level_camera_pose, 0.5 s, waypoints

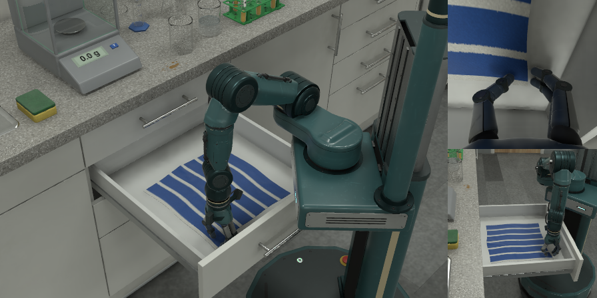R -9 1219 1105, 2 100 -2, 79 -2 -61, 24, tips 0 -20 122, 10 19 123, -10 19 123. Camera 1853, 0 64 77, 100 0 0
R498805526502600498579498439024t500500500i500500500m500500500

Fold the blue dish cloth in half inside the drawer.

R498806526502600498579498439025
